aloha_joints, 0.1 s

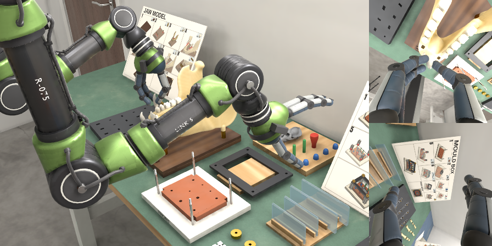R joints 12 -2 115 -3 -91 -5, 586 -335 261, 86 -18 -48, 49 -1 87, 126, tips 0 -75 146, 12 74 147, -12 74 147. L joints 0 0 111 33 -88 127, 489 160 199, 0 1 -100, 51 -86 -1, 7, tips 0 11 145, 12 -12 145, -12 -16 147. Torso joints 827. Base. Camera -93 -938 809, 45 74 -49, 82 -57 -10
[-0.003, 0.003, 1.938, 0.579, -1.544, 2.208, 0.06, 0.000, 0.011, 0.145, 0.012, -0.012, 0.145, -0.012, -0.016, 0.147, 0.211, -0.035, 2.004, -0.056, -1.595, -0.080, 1.00, 0.000, -0.075, 0.146, 0.012, 0.074, 0.147, -0.012, 0.074, 0.147, 0.827, 0.000, 0.000, 0.000]

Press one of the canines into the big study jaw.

[-0.076, -0.007, 1.909, 0.551, -1.462, 2.262, 0.00, 0.000, 0.007, 0.144, 0.012, -0.005, 0.143, -0.012, -0.017, 0.147, 0.211, -0.035, 2.004, -0.056, -1.595, -0.080, 1.00, 0.000, -0.075, 0.146, 0.012, 0.074, 0.147, -0.012, 0.074, 0.147, 0.827, 0.000, 0.000, 0.000]
